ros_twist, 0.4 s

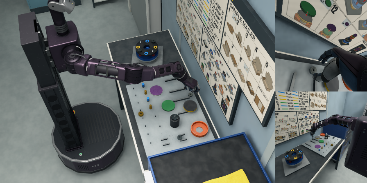R 655 -311 79, 0 1 -100, 85 -52 -1, 40, tips 13 13 104, 20 65 106, 5 66 105, -9 33 55, -18 33 50. Base. Camera 129 -1400 1577, 12 61 -78, 96 -28 -7

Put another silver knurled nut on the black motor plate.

twist: {linear: {x: 0.001, y: -0.009, z: -0.028}, angular: {x: 0.00, y: 0.00, z: 0.00}}
gripper: {position: 0.040}
thumb: {thumb_x: 0.000, thumb_y: 0.000, thumb_z: 0.000}
index: {index_x: 0.000, index_y: 0.000, index_z: 0.000}
middle: {middle_x: 0.000, middle_y: 0.000, middle_z: 0.000}
ring: {ring_x: 0.000, ring_y: 0.000, ring_z: 0.000}
little: {little_x: 0.000, little_y: 0.000, little_z: 0.000}
cmd_vel: {linear: {x: 0.000, y: 0.000}, angular: {z: 0.000}}
